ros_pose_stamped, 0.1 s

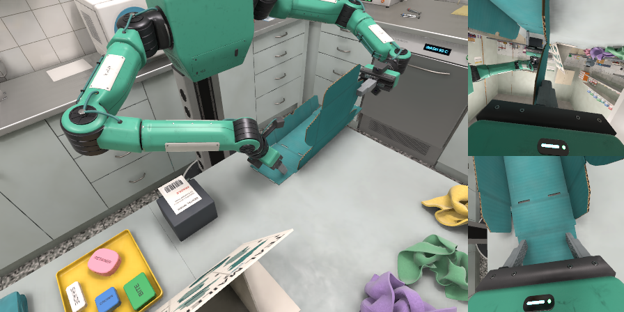R 535 -74 18, -7 50 -87, 99 14 0, 81. L 570 258 158, 11 -99 -11, 99 11 0, 0. Camera 997 -460 625, -64 35 -68, 55 83 -10
right_pose: {position: {x: 0.5352, y: -0.0742, z: 0.0178}, orientation: {x: -0.633, y: -0.729, z: -0.170, w: 0.196}}
right_gripper: {position: 0.0812}
left_pose: {position: {x: 0.5698, y: 0.2577, z: 0.1584}, orientation: {x: 0.499, y: 0.553, z: -0.445, w: 0.496}}
left_gripper: {position: 0.0000}

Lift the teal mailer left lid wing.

right_pose: {position: {x: 0.5342, y: -0.0743, z: 0.0061}, orientation: {x: -0.634, y: -0.730, z: -0.164, w: 0.195}}
right_gripper: {position: 0.0817}
left_pose: {position: {x: 0.5333, y: 0.2512, z: 0.1576}, orientation: {x: 0.509, y: 0.553, z: -0.448, w: 0.484}}
